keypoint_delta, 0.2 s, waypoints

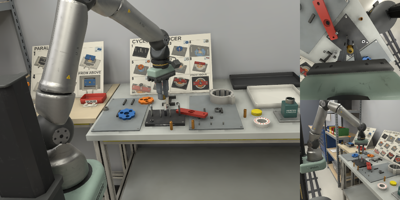R 13 414 1026, -1 100 0, -72 0 -69, 21. Base. Camera 518, -4 39 92, 100 10 0

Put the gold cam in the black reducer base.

R509513502484499488518499513
